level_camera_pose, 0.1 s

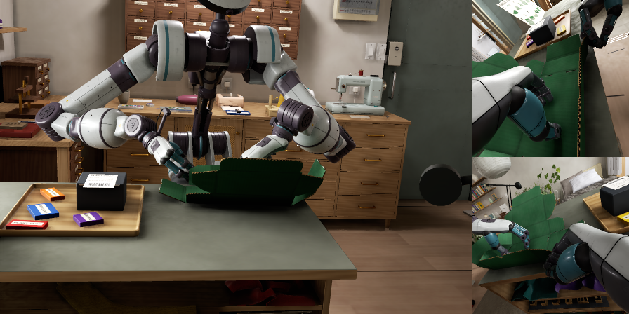R -108 465 1640, 83 56 -5, -6 0 -100, 0, tips 20 54 152, 29 64 155, 5 61 152. L 82 478 1529, 0 100 0, 83 0 55, 55, tips 22 -21 153, 30 -96 154, 6 -96 155. Base. Camera 1361, 1 24 97, 100 -6 0
R473616660583556495494500400000t500500500i500500500m500500500 L520620632500600500583500555055t500500500i500500500m500500500 B500500500

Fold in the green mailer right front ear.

R474616651583556497497500400000t506530485i500476489m501494497 L521622632499600499583502555056t500501500
